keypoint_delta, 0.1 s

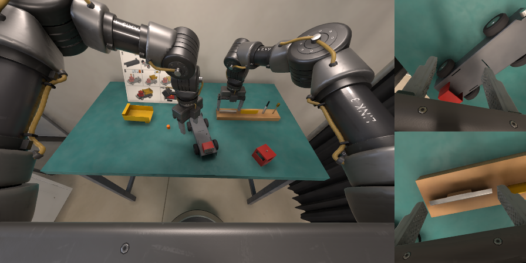R 169 478 533, 0 100 0, 100 0 -2, 101. L -32 410 352, 0 100 0, 65 0 76, 64. Base. Head 0 52. Camera 535, 0 79 62, 100 0 0

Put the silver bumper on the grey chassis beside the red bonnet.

R500503500 L477504518490499508512499491 B500500500
